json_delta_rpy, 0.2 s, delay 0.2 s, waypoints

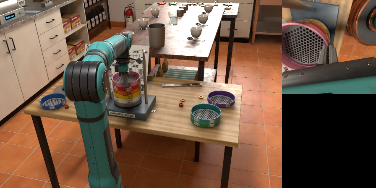R 466 286 196, 0 0 -100, -73 -69 0, 4. Base. Camera -422 -681 876, 62 61 -49, 67 -74 -6

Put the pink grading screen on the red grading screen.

{"arm": {"position": {"x": -0.2, "y": 0.7, "z": 0.8}, "rotation": {"roll": 0.2, "pitch": 0.1, "yaw": -0.1}, "grip": 0.23}, "base": {"forward": -0.1, "left": -0.3, "turn_left": -0.1}}
